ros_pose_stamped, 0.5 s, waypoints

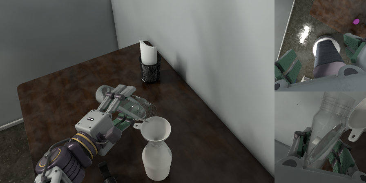R 532 -523 225, 96 -26 -6, -13 -28 -95, 53. L 507 -19 491, 0 0 -100, 0 -100 0, 112. Camera 145 -721 711, 63 28 -72, 33 -94 -8
right_pose: {position: {x: 0.5321, y: -0.5231, z: 0.2249}, orientation: {x: -0.526, y: 0.502, z: -0.605, w: 0.326}}
right_gripper: {position: 0.0529}
left_pose: {position: {x: 0.5074, y: -0.0185, z: 0.4915}, orientation: {x: -1.000, y: 0.000, z: 0.001, w: 0.001}}
left_gripper: {position: 0.1120}

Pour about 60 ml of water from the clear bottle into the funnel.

right_pose: {position: {x: 0.5314, y: -0.5213, z: 0.2269}, orientation: {x: -0.504, y: 0.517, z: -0.596, w: 0.352}}
right_gripper: {position: 0.0454}
left_pose: {position: {x: 0.5080, y: -0.0184, z: 0.4912}, orientation: {x: -1.000, y: 0.000, z: 0.001, w: 0.001}}
